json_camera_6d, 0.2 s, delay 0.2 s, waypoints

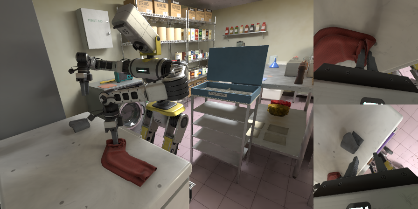R -439 -70 959, 0 98 19, -3 -19 98, 44. L -188 168 717, 6 95 31, -7 -31 95, 8. Base. Camera 1266, -6 -94 -34
{"right": {"position": [-0.439, -0.070, 0.959], "rotation": [-0.999, 0.006, -0.034, -0.035, -0.188, 0.982], "gripper": 0.044}, "left": {"position": [-0.188, 0.168, 0.717], "rotation": [-0.995, 0.081, -0.049, -0.072, -0.305, 0.949], "gripper": 0.008}, "base": [0.000, 0.000, 0.000]}

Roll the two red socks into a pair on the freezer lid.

{"right": {"position": [-0.438, -0.070, 0.959], "rotation": [-0.999, 0.005, -0.034, -0.035, -0.189, 0.981], "gripper": 0.044}, "left": {"position": [-0.189, 0.159, 0.698], "rotation": [-0.990, 0.102, -0.099, -0.138, -0.522, 0.842], "gripper": 0.006}, "base": [0.000, 0.000, 0.000]}
